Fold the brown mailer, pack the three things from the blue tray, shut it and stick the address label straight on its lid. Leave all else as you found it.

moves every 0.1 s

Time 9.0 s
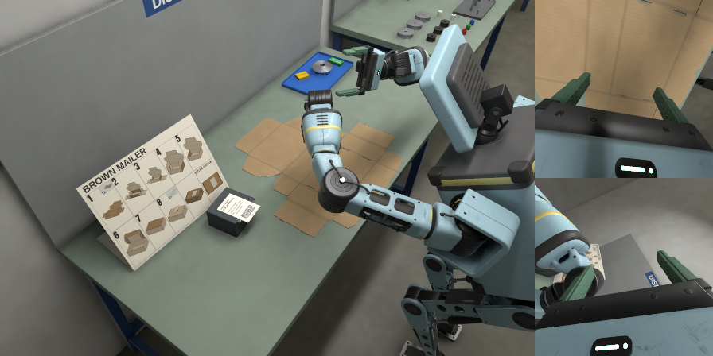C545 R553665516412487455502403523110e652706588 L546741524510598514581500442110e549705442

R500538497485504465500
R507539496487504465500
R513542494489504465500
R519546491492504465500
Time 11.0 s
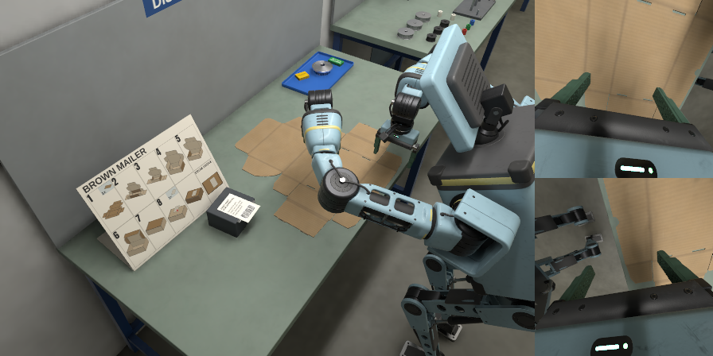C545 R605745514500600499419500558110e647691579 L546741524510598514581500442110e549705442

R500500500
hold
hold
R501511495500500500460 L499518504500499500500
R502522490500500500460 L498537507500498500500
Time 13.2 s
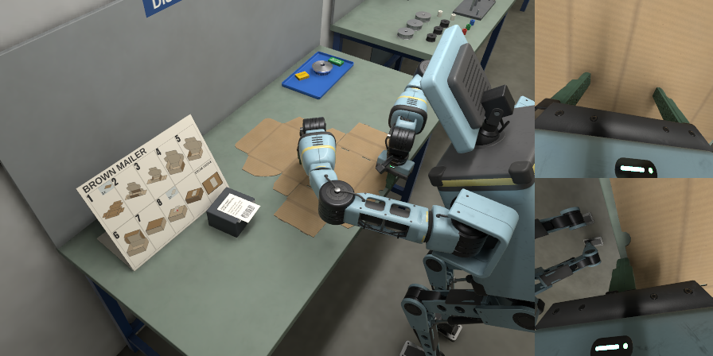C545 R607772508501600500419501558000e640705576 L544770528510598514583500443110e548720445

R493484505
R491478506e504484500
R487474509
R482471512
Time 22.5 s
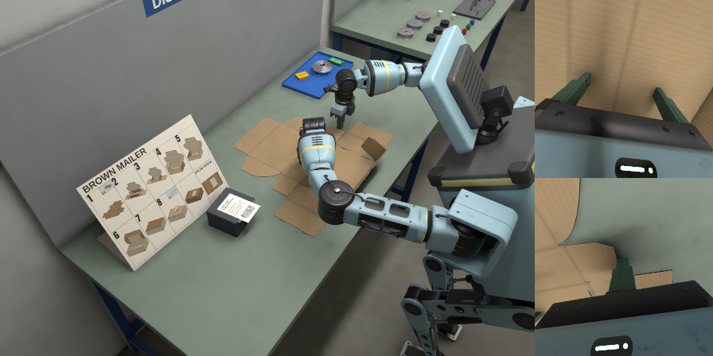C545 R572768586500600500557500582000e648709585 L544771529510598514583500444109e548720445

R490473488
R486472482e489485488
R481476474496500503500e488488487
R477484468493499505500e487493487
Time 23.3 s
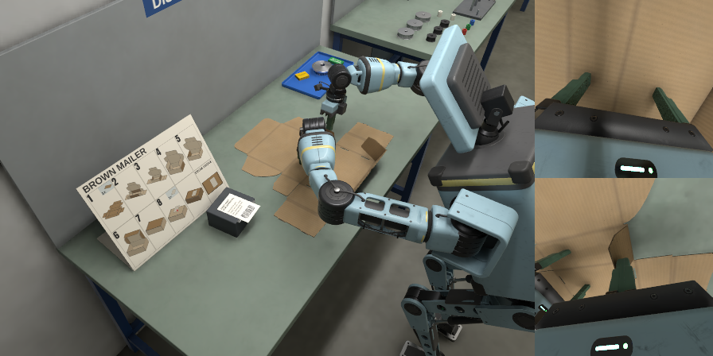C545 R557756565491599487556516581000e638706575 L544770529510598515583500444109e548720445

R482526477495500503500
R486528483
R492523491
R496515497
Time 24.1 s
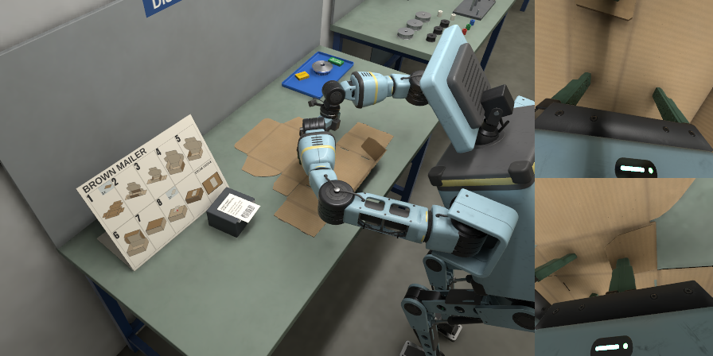C545 R552766558488598483556521580000e635711572 L544770529510598515583500444109e548720445

R516464520505500496500
R523465524510500493500
R528470524511500492500
R532475525510500492500
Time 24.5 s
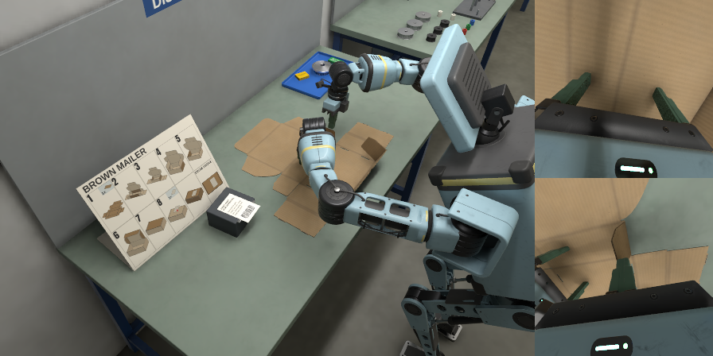C545 R561750567495600495557507582000e640701576 L544770529510598515583500444109e549719445

R537487522e526484521
R539497519502500498500
R529502513
R513501506
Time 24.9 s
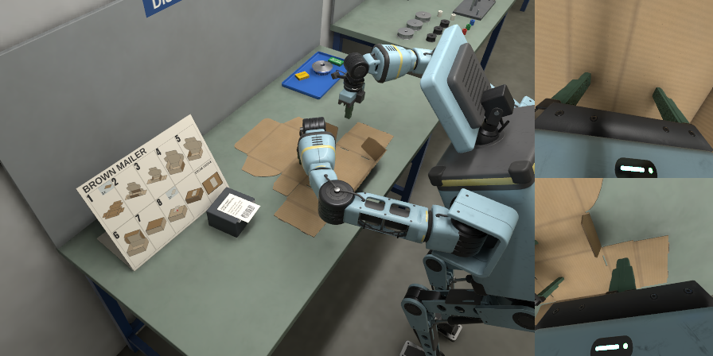C545 R577747575499600501557500582000e653697586 L544770529510598514583500444109e548720445

R502501501
hold
hold
hold
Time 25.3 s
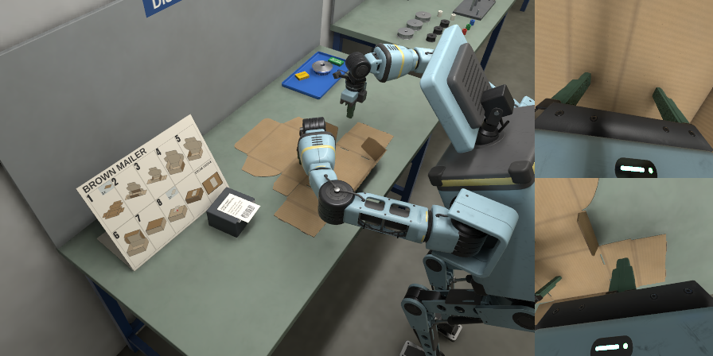C545 R577747575500600500557500582000e653697586 L544770529510598514583500444109e548720445

R518507505
R537512510
R546514513
R546514512e546505522
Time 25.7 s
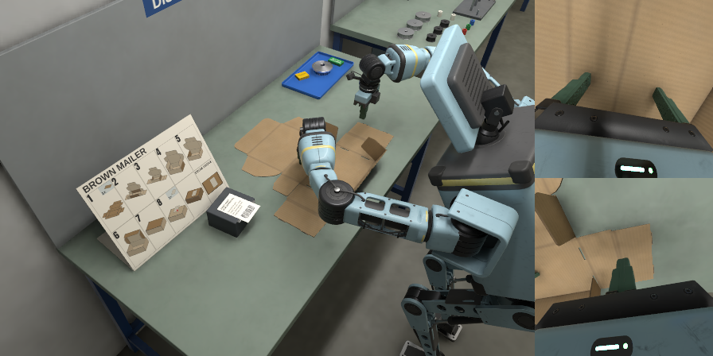C545 R593751579499600500557500582000e666699594 L544770529510598514583500444109e548720445

R545514512e545505518
R544515512e545506515
R542521512
R537526510
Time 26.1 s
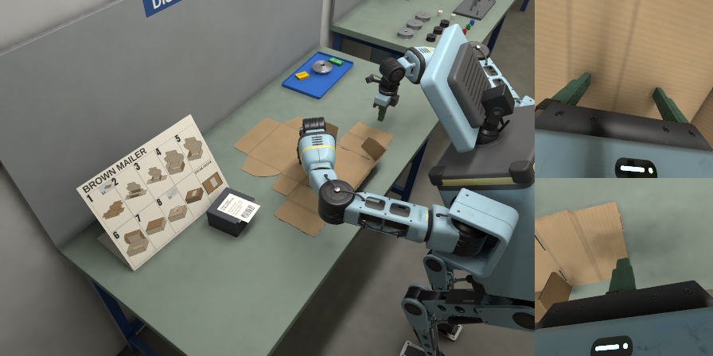C545 R612759584499600500557500582000e685702601 L544770529510598514583500444109e549719445

R527532507
R516534505
R506529503
R501520501
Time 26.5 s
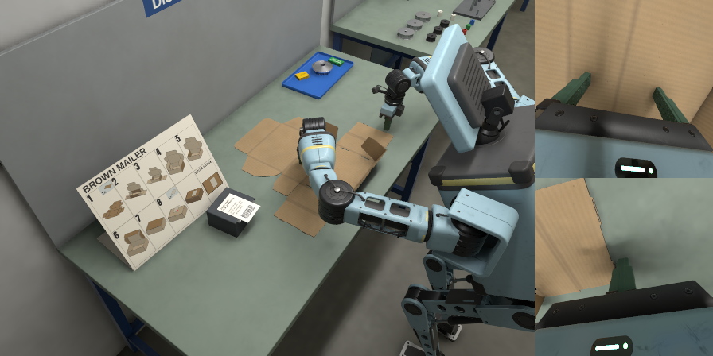C545 R618771586499600500557500582000e693708603 L544770529510598514583500444109e549719445

R499510500
hold
hold
R497504496
R495504492
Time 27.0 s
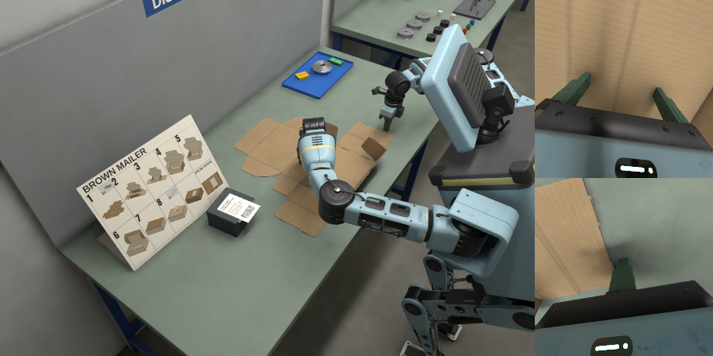C545 R618772586500600501557500582000e692709603 L544770529510598514583500444109e549719445

R494503491e493497500
R495502493
R496498495
R496492495
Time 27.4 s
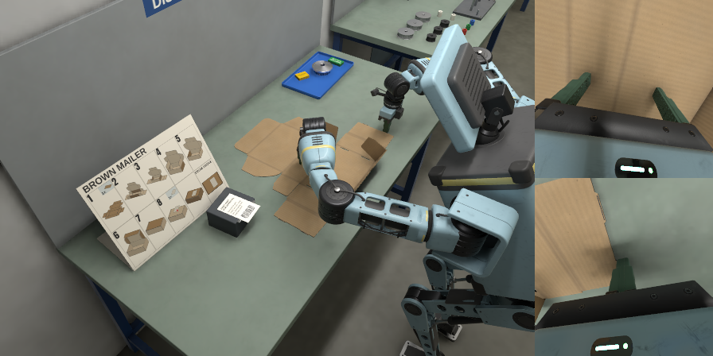C545 R617772584500600501557499582000e691708603 L544770528510598514583500444109e548720445

R495484495
R493478493498499502500
R490475489493499505500
R488475486488500508500
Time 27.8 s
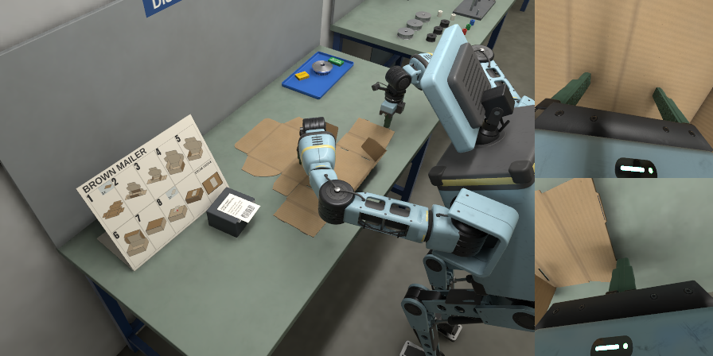C545 R616763582498600497557503582000e691706603 L544770528510599514583500444110e548719445

R484480481485500511500
R481487477484500512500e507503501
R479495474484500512500
R482502478484500511500
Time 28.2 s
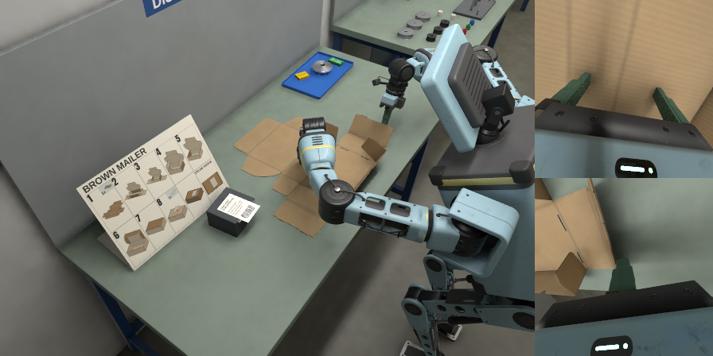C545 R610757573483596476555529579000e694707603 L544771528510598514583500444110e549719445

R488514485485499511500
R492526491486500511500
R493529492486500510500
R498503500500500500510 L499501501
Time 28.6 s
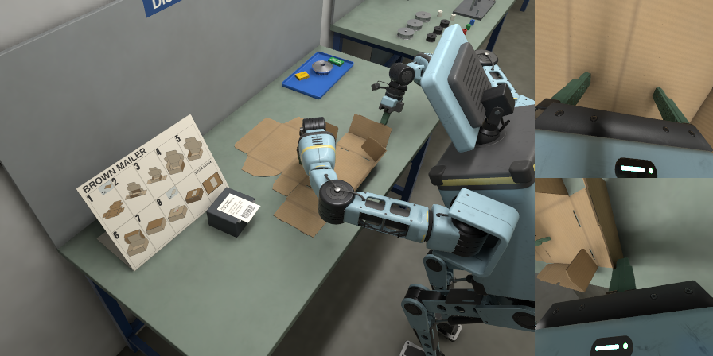C545 R608759570476591465551542575000e696711604 L544771528510598514583500444110e549719445

R499502501500500500505 L499501501500500500500
hold
hold
hold
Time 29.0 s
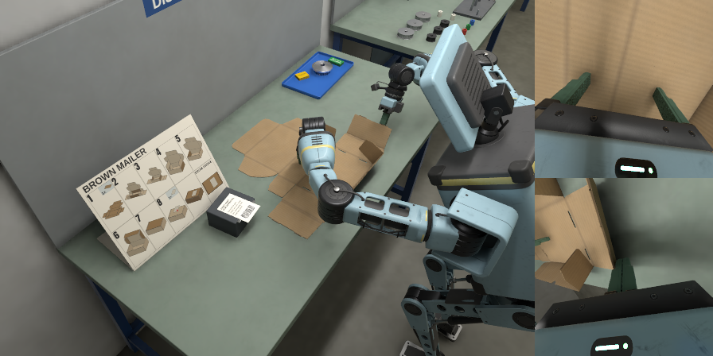C545 R608760570476591465551542575000e697711604 L543770529510599514583500444110e549719445

hold
R498494496494502504500 L500508500
R497489492489503507500 L500514500
R496493491489502507500 L500515500
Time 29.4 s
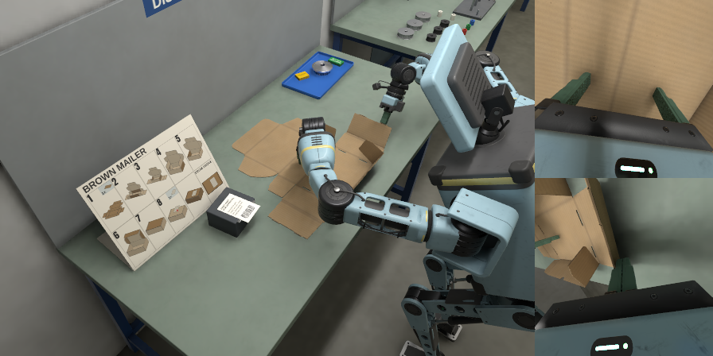C545 R607757568470586459551551570000e699712604 L543770529510598514583500444110e549720445

R494502492492501506500
R493514492495500504500
R492524492498500501500
R492529492
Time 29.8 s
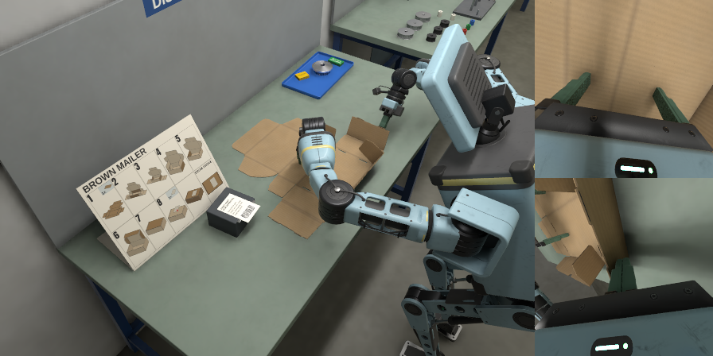C545 R605761565465581453548559565000e700716604 L543771529510598514583500444110e549720445

R492525492
R492504491496500499500e492500500
R491481489493500497522
R490472487493500495500
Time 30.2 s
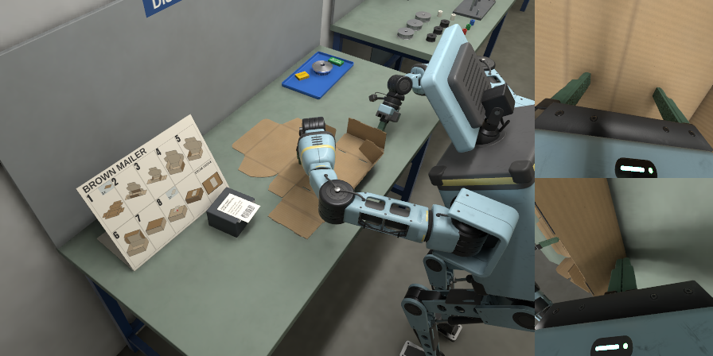C545 R603763561466579449549561562007e696717604 L543771529510599514583500444110e549720445

R489476487494500493537
R486481484494500492500
R482485481493500491500
R476487473493500491500e463493493
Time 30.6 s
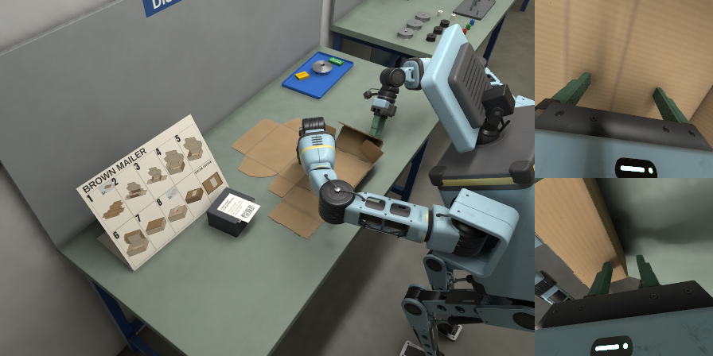C545 R598754554475577441556561556044e686714603 L543771529510598514583500444110e549720445

R473489469495500492500e460491490
R481495479
R492498494501501498500
R503487509509500498503
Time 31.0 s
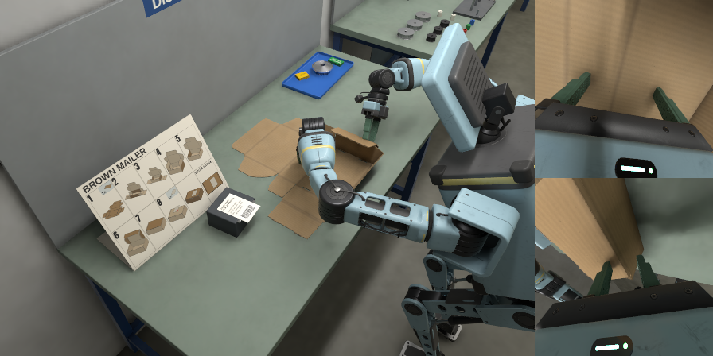C545 R591750545481576438560559554044e675712600 L543771529510598514583500444110e549719445

R509472517518498497504
R508463517523497497500
R505463513524497496500e491456487
R499463509524497496500
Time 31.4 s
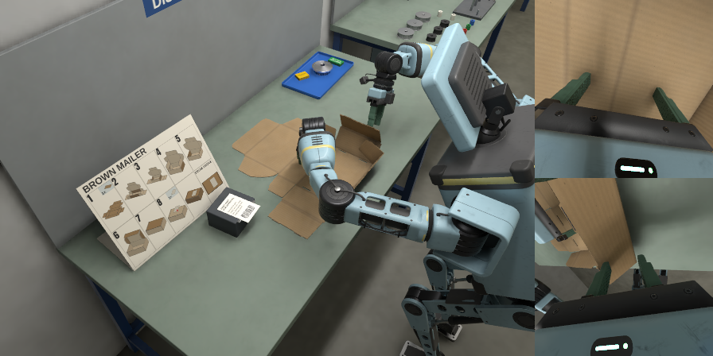C545 R594736551486592463560538571048e674697597 L543771529510598514583500444110e549720445

R494464506523498497500
R493475503516499498503
R496489501508499498500
R498497502
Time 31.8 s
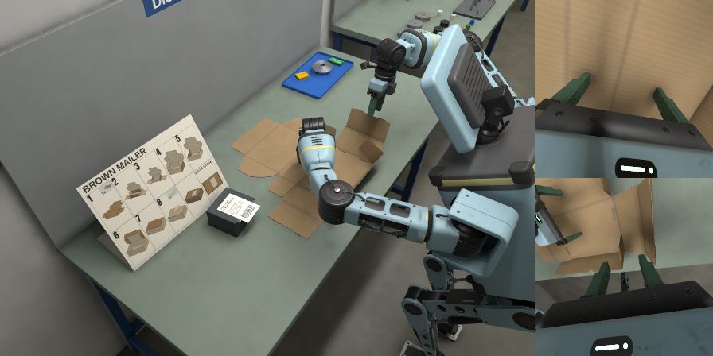C545 R593725552490598486559518579051e668685590 L543771529510598514583500444110e549720445

hold
R498501501
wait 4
R498502501
hold
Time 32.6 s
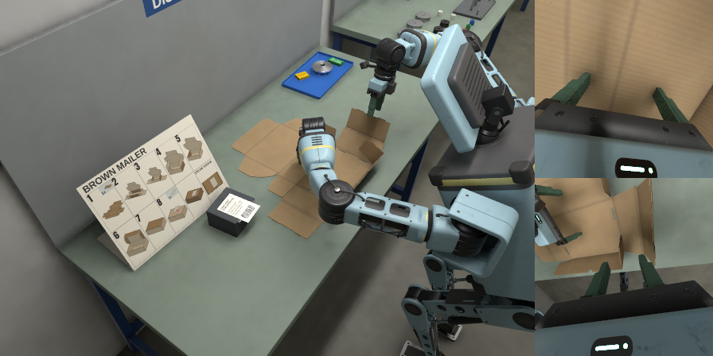C545 R593725552490598486559517579051e668685590 L543771529510598514583500444110e549720445

hold
hold
R483506491504500501508 L498493492498500501490
R466512481508501501517e467492478 L495474483497500502474
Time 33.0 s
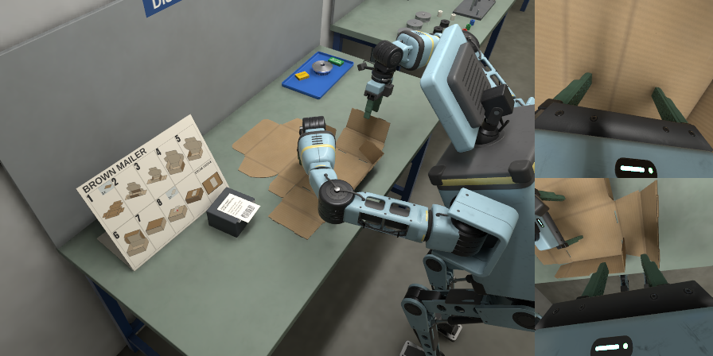C545 R588727550489599490559515580065e665685589 L543768527509599512582499443099e548719445

R459514474510501501500 L492464469498501503500
R462512474510501502510 L494469455497501503478e491481462
R463516475510501502500 L496477449497500503500e492484455
R464520477510501502508 L495482447497500502486
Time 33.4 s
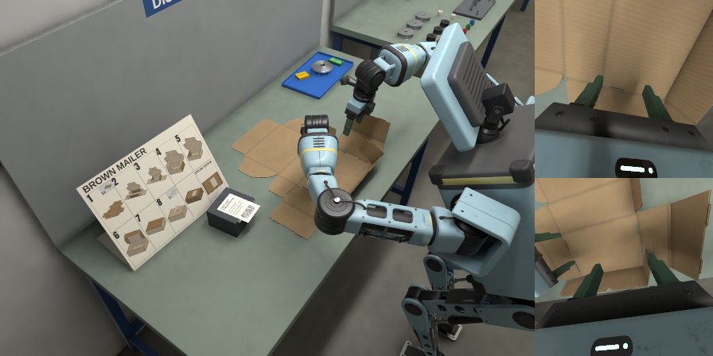C545 R573732540487599503560505580078e648682575 L541757510505600508582500443069e545711430

R470529481507501501500 L495484447496501502500
R478538485504500501505 L495484446496501502485
R487544490502500501500 L496483447496500502500
R494547493501500501504 L498485446496500502483
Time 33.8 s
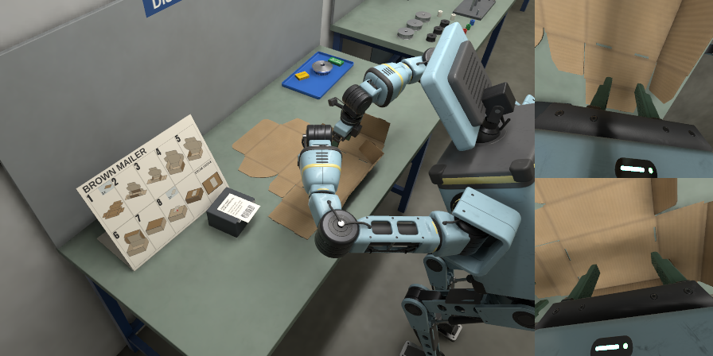C545 R563750533486599511560500580095e637688567 L539749484502600503582500442034e545709410

R497549495500500500500e493522500 L507492447497501502500e506494454
R497545497e492520498 L517499450498501501484
R498538498e495518500 L528507454498500500500
R499528499e496513500 L534514462499500500489
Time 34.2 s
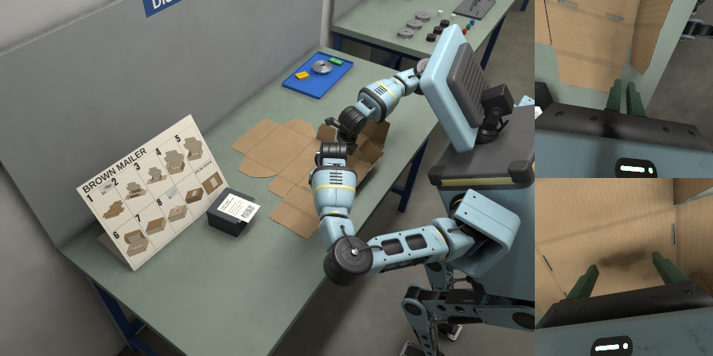C545 R562766532486599510560500580095e634697566 L546749466500600501581501442011e549709390

R500525500 L537524472
R500520500 L536530485
R500515500 L530537504
L520539521
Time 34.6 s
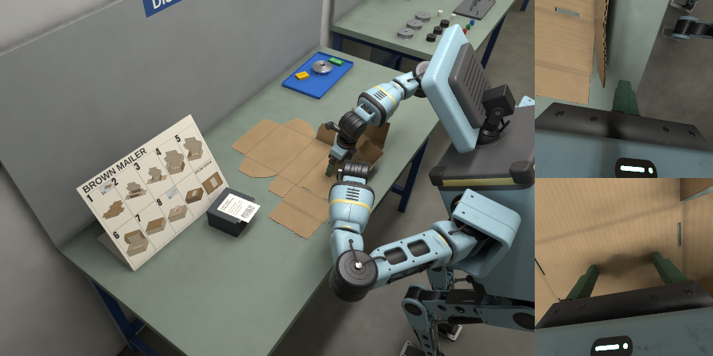C545 R562771532485598511560500580094e633700566 L563764461499600500581501442000e552714384

L502526527
R501515500 L485511524
L477503522e494499518
L476502521e495498516
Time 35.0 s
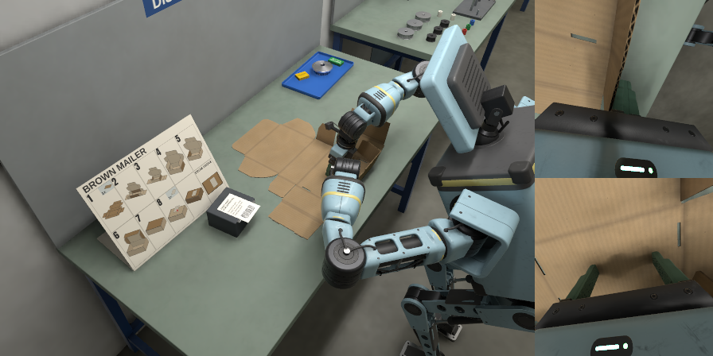C545 R562771532486598511560500580094e633700566 L557769471500600500581500442000e548716394

L474501522e496499518
L475501522e496498520
L479502528502500499500
L486501534504500497500
